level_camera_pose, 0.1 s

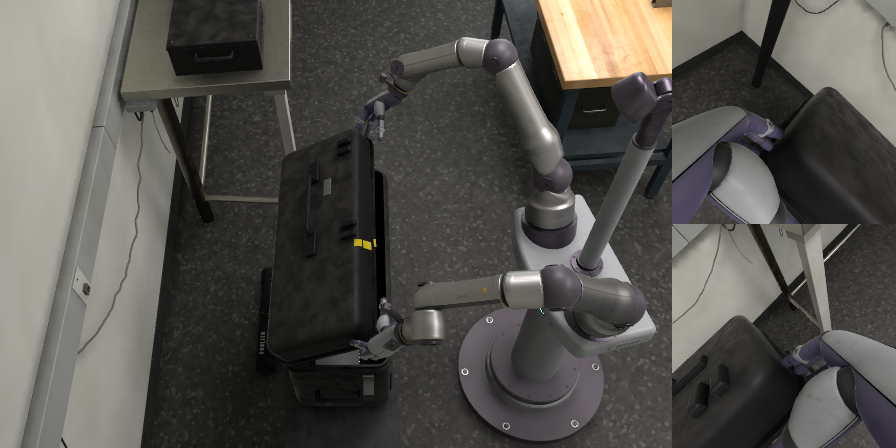R 3 1582 1410, -30 58 -76, -54 56 63, 106, tips 17 -12 136, 28 116 137, 6 119 137, -18 116 134. L -9 1578 768, -24 56 79, 54 -59 59, 106, tips 17 12 136, 29 -123 134, 6 -119 137, -18 -120 133. Camera 2122, -5 82 56, 100 6 0
R501895603470558424446556563106t500500500i500500500m500500500r500500500 L498894442476556579554441559106t500500500i500500500m500500500r500500500

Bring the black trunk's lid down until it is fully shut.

R508906598476555420444560558095i498477505m500473502 L505904444484555582551434554101i498523507m500516502r500505501
